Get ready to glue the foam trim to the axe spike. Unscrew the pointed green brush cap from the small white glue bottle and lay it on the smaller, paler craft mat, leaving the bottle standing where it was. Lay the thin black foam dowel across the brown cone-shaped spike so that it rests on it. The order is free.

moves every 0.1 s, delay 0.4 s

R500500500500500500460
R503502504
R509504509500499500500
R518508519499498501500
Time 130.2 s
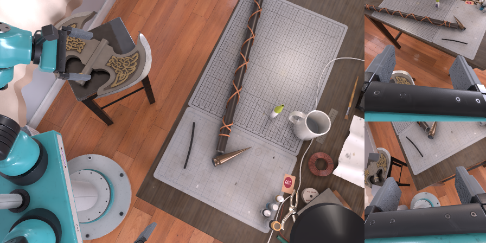C576 R491694222540566563571521433094 L443669334585552508495524403094

R528512531498497501500
R534516539499496500500
R537517541499497500500
R538518542499497499500
R538517543500497498500
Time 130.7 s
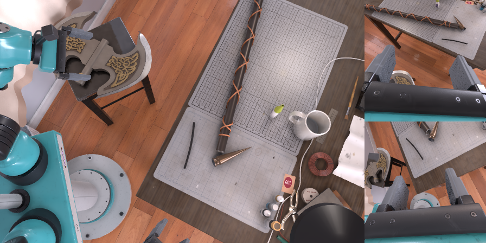C576 R497697228538567563572521434060 L443669334585551508495524403094

R539517543500498497500
R540518544500499496500
R540517544500500495500
R539517543501500495500
R540517543501500495500
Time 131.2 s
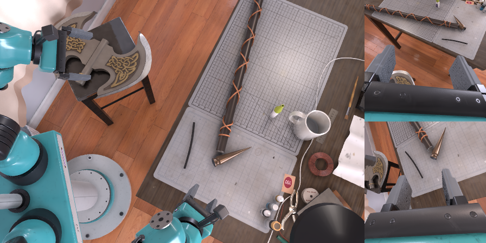C576 R520707253535568564577518439054 L443669334585551508495524403094

R541517543502500494500
R540517543502500493500
R540518542502501493500
R538520541502502494500
R538526540502502494500
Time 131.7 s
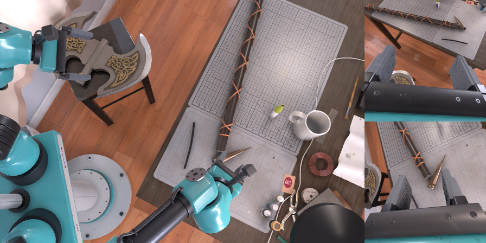C576 R542717277541564565579512440054 L443669334585551508495524403094

R537530537502502494500
R535534535502502494500
R533538533502502494500
R530540529502503495500
R524536523502503496500
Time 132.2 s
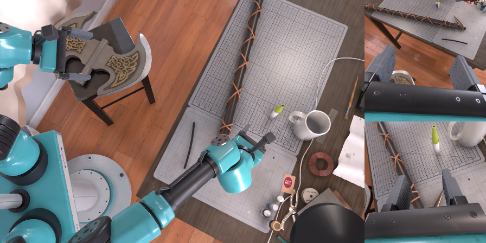C576 R561728297548558566579505439054 L443669334585551508495524403094

R518529516502502497500
R513520510501501497500
R508514506
R504506503501501499500
hold
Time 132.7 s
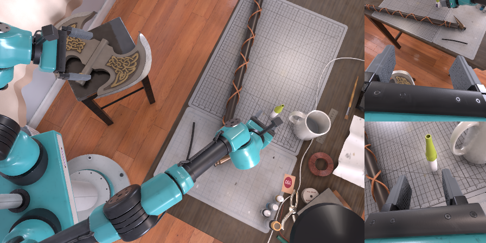C576 R576748313555552566577501436054 L443669334585551508495524403094

R500500500
hold
R500500500500500500494
R501502501
R503505503501501499500
R508511506502503498500
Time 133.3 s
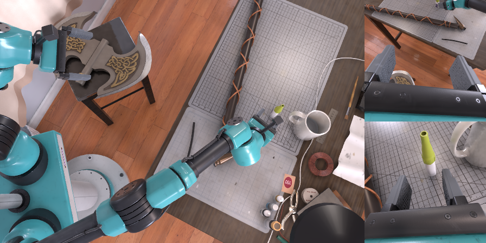C576 R580754315557550566576500435054 L443669334585551508495524403094

R513517509503505497500
R516520512504507496500
R517518514505507495500
R516515514504506496500
R513511510503504497500
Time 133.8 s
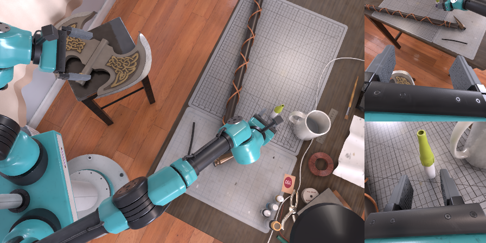C576 R582757317560547565574500432048 L443669334585551508495524403094

R509505507502503497500
R506503504
R502501502501501499500
R501501501
hold
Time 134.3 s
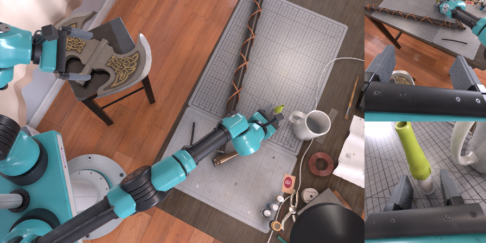C576 R590765324569539562567500426048 L443669334585551508495524403094

hold
R500500500500500500460 L500500500500500500460
R500500500500500500460 L500500500500500500460
R500500500500500500460 L500500500500500500460
R500500500500500500462 L500500500500500500460
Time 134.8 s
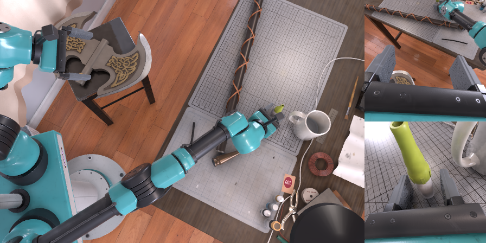C576 R591766325570537561566500425048 L443669334585551508495524403094

hold
hold
hold
hold
hold
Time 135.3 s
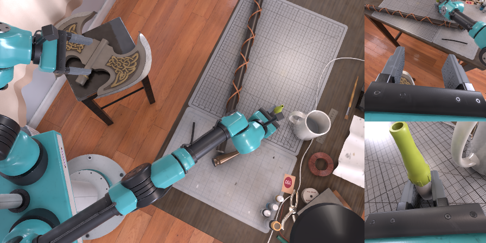C576 R591766325570537561566500425021 L443669334585551508495524403061

R500498500 L504503499499499502500
R500494500 L511508498497498504500
R499485499500497500500 L521515496492494508500
R496475498500492500500 L531522494487489513500
R490469494500488500500 L534525493485486516500
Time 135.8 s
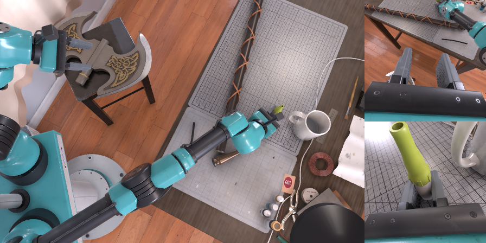C576 R591766325570538561566500425020 L443669334585552508495524403043

R482467491500485500500 L532524494484485516500
R473470488500482500500 L528521494484484515500
R463480487500478501500 L527520494484483516500
R456485484500475501500 L526519494483482516500
R452490483500473500500 L525518494483482516500
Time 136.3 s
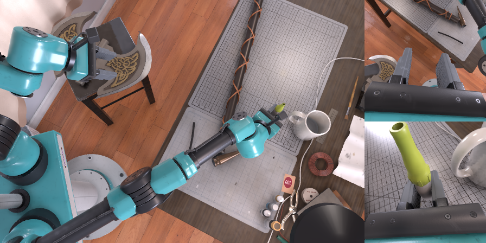C576 R588754323562537569575500433020 L457679331570570509510503401043

R450492483500471500500 L524518494483482516500
R450495482500471501500 L523518493482483516500
R450495482500471501500 L522516493482483515500
R450496481499471500500 L523516493481483516500
R449496481499471500500 L523516493481484516500
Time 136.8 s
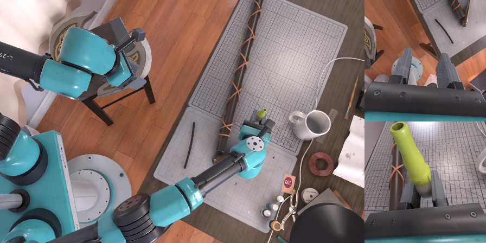C576 R566745315528537589596499471020 L471690328544590502544480413043

R450496481500471501500 L523515493480486516500
R450496480500471501500 L524515492479486516500
R450496479499471500500 L525516492479487516500
R451496479499472500500 L526516491478489516500
R454496480499474501500 L528516491477490516500
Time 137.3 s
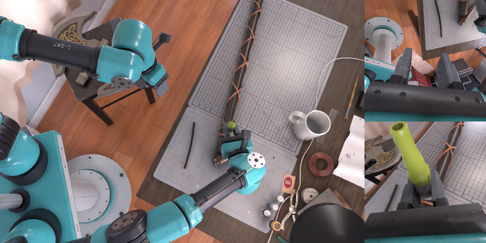C576 R539742305480537590597499522020 L484699324518596478576472441043

R461497484500477501500 L529517490476492515500
R473498488500484500500 L531518489475494515500
R485500493499490500500 L532521485475497515500
R494499497 L530525477475501514500
L523525472477503514500
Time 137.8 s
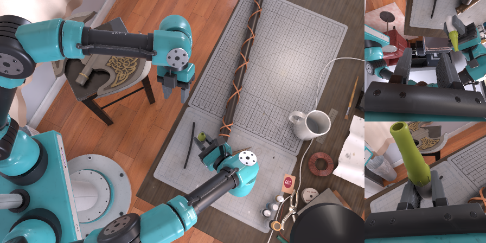C576 R513740295439537570575500566020 L498708319499581442593480470043

L511521471482505512500
L501515474488505509500
L497509481494503505500
L498504490
L499502496
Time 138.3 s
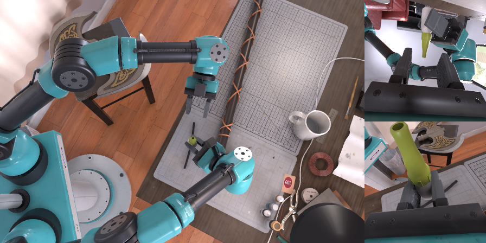C576 R507739292431538562566500575020 L513720308481546413597496477043

hold
hold
hold
L498501493
L496502484
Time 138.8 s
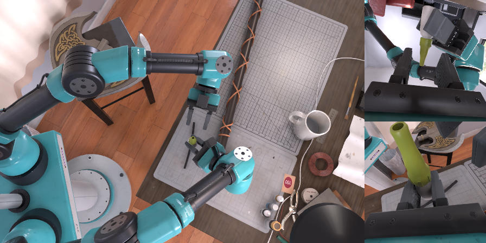C576 R507739292431538562566500575020 L512723301475537411596500473043

L494503477
L494504476
L495504480
L497503488
L498501494
hold
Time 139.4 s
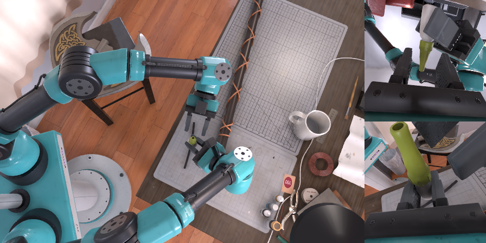C576 R508739292431538562567500575020 L510724295475537411596500473043

hold
hold
L500500501500500500460
L500500500500500500460
L500500500500500500462
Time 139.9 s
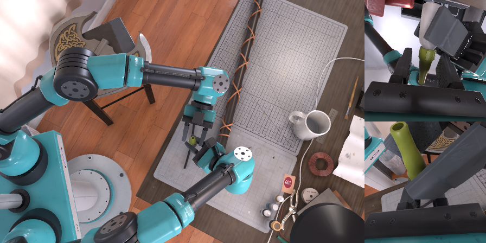C576 R507739292431538562567500575020 L509725288475537411596500473043

hold
hold
hold
R500500500500502500500 L501500500500498500500
R500500500500506500500 L501500500500493500500
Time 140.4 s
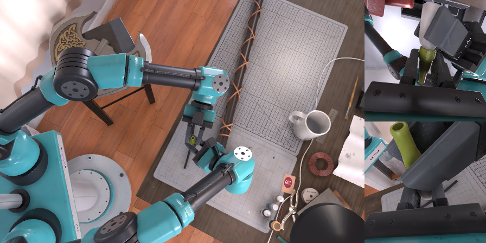C576 R507739292431538562567500575020 L509725288475537411596500473024

R501500501500514500500 L502500500500485500500
R501500502500523500500 L502499500500477499500
R502500502501529500500 L503499500501471500500
R502500501500532500500 L503499500501469500500
R502500501499533500500 L503499500501468500500
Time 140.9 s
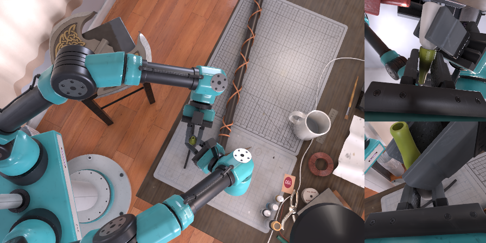C576 R508739292435538566571500570020 L509725288481537409598500480024

R502500501500533499500 L503498501501467500500
R502500501500533499500 L503499501500467499500
R502501501499533500500 L503499502500468500500
R502500500499530500500 L502499502500470500500
R502501499499526500500 L502500501500474500500
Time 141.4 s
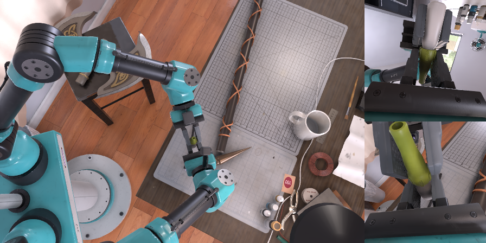C576 R509739293480536591598500522020 L510725288532537413594500535023

R501501499500520500500 L501500501500481500500
R501501499499512500500 L501500501500489500500
R500501499499506500500 L501500501500494500500
hold
hold
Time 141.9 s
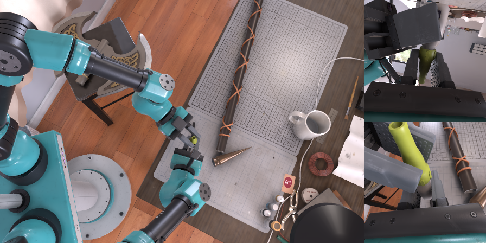C576 R510739293530537588594501467020 L511725289573538443562500579023

hold
L500499501501500500514
L500499501501500500510
hold
L501501500
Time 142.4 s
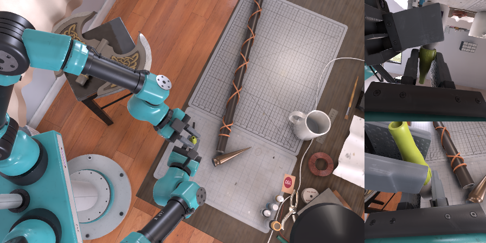C576 R510739293537538585591500460020 L511725289577538449555501583023

R500499500500498500500 L501501500500502500500
R500500500500496500500 L500500500500504500500
R500500501500491499500 L500499499499509499500
R499500502500485499500 L500500498499515499500
R498500502500477500500 L499501498500523500500
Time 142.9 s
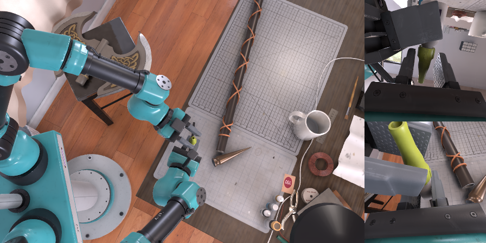C576 R510740292537538585592500460020 L511725289577538449556500583033

R497500501500469500500 L498500498501531500500
R497500500500465500500 L498501498501535500500
R496501499499463500500 L497501499500537500500
R496501499499462500500 L497501499500538501500
R496501499500462500500 L497501499500538501500
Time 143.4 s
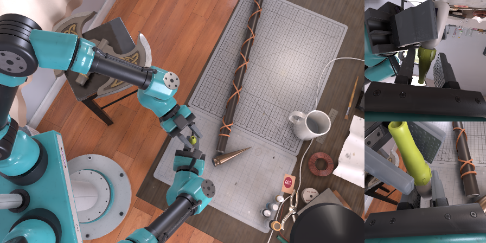C576 R510739293511537592599500489020 L511725289559537428578500563033

R497501499500464500500 L497500499500536500500
R497500499500465500500 L498500500500535499500
R497500499500471501500 L498500499499529500500
R498500500501480501500 L498500499499520500500
R499500501501489500500 L499500499499511500500
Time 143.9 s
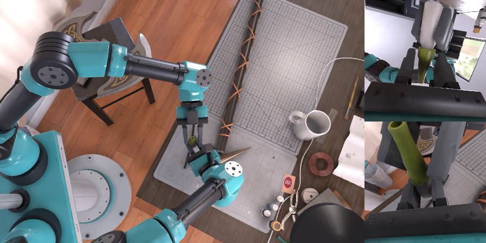C576 R508739292449538577583500555020 L509725289498538408600501498033

L500500499499504500500
R500500500500499500500
hold
hold
L500500500500500500466
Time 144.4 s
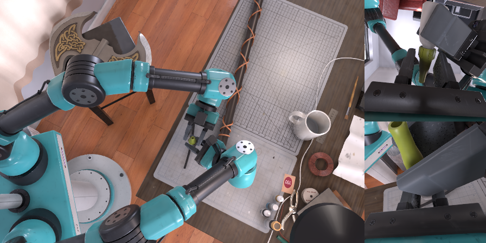C576 R507739292423538552556500583020 L508725289463538415592500460033

hold
hold
hold
R500500501500502500500 L500500499500498500500
R500500501500506500500 L501500499500494500500
R500499501500512500500 L501499499500488500500
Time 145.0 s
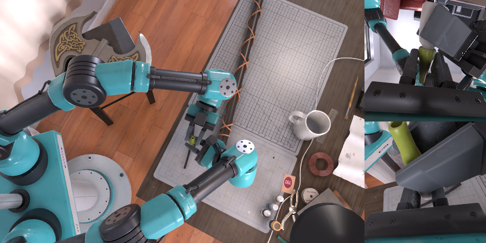C576 R507739292423538551556500583020 L508725289463537415592500460024

R501500502500520500500 L502499499500480500500
R501500503500526500500 L502499499500474499500
R502500502500529500500 L502499499500471499500
R502499502500530500500 L503499499500470500500
R502500502500531500500 L503499500500469500500
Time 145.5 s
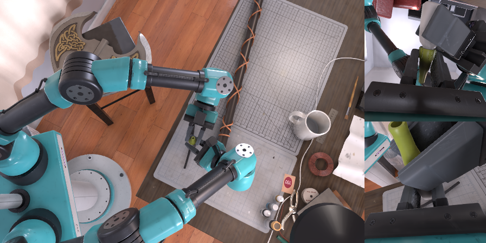C576 R507739292428537559563500577020 L509725289471537412595500469024

R502500502500531500500 L503500500501469500500
R502500502499531500500 L503499500501469499500
R502500501499531499500 L503499500500469499500
R502500501499530499500 L502499500500470500500
R501500500499527500500 L502500501500472500500
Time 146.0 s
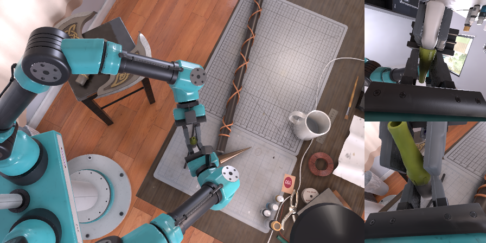C576 R509740293474536589596500528020 L510725289526537411596501529024

R501501500499523500500 L502500501500477500500
R501500500499517499500 L502500501500484500500
R501500500500510499500 L502500501500490500500
R500500500500505499500 L502500501500495500500
hold
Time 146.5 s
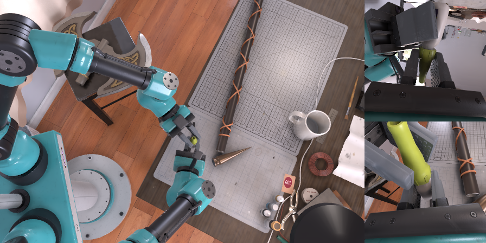C576 R510739293521537590597501477020 L511725289567537436569500572024

hold
hold
L502499500501500499514
L502499500501500499510
hold
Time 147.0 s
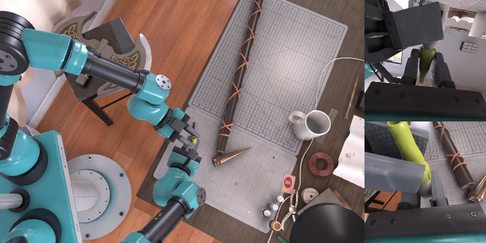C576 R510740292537538585591501459020 L511725289577538448556501583023

R501499501 L500500500500500500500
R501499501500498500500 L500500500500501500500
R500500501500496500500 L500500500500504500500
R499500501500491500500 L500500499500509500500
R498500501500484500500 L500499499500515500500
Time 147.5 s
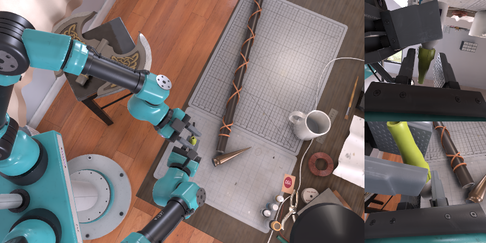C576 R510740292537538585591500460020 L511725289577538449556500583033

R498500501500477500500 L500499498500523500500
R498500501500470500500 L499500498500531500500
R497500500500465500500 L497502498500535500500
R496501500499463500500 L497501499500537500500
R496501499499462500500 L497500499500538500500
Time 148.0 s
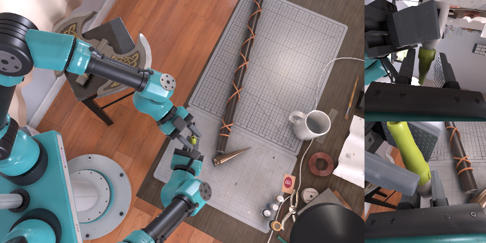C576 R510739293521537590597500478020 L511725289567538435570500572033

R497501499500462500500 L497501500500538500500
R497500499501464500500 L497500499500536500500
R497500499500465500500 L498500499500534500500
R497500499500471500500 L498500499499529500500
R498501500501480500500 L499501499499520500500
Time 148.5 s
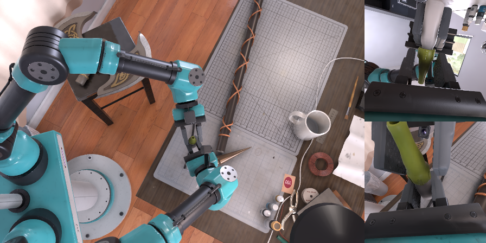C576 R508739292460538583590500544020 L509725288511538408599500512033

R499500500501489500500 L499499499499511500500
L500499499499505500500
R500500500500499501500
hold
R500500501
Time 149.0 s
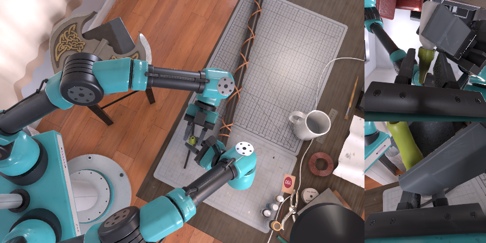C576 R507740292424538553557500582020 L508725289465538414593500462033

L500500500500499500466
hold
L500500500500500500500
hold
hold
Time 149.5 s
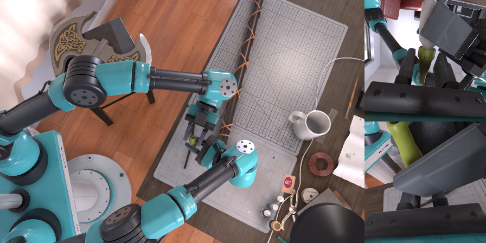C576 R507740292423537551556500583020 L508725289463537415592500460033

hold
R499500500500502500500 L500500500500498500500
R500500501500507500500 L501500500500493500500
R501500501500515499500 L502499499500485499500
R501500502500524499500 L502499499500476499500
R501499503501530500500 L502499499500470500500
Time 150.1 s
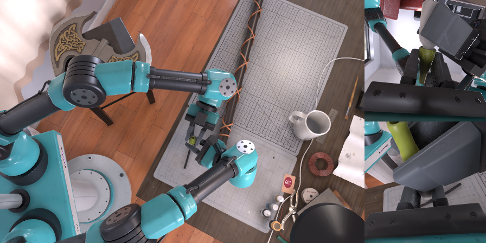C576 R507740292423537552556500583020 L508725289463537415592500460024

R502499502500532500500 L503499500500467500500
R502500502499533499500 L503498500501467500500
R502500502499532499500 L502496501501468500500
R502500500500527500500 L502495500501473500500
R502500500500519500500 L502498501500482500500
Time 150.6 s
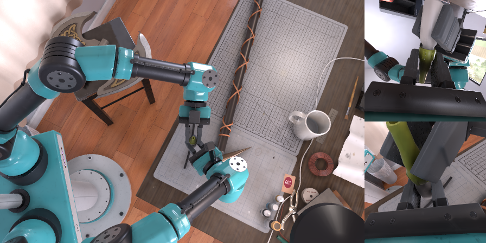C576 R508740292449536578584500554020 L509725288500537407600500500024

R501500499500511500500 L501500501500490500500
R500500500
L500499500
L500500500500500500500
L500500500
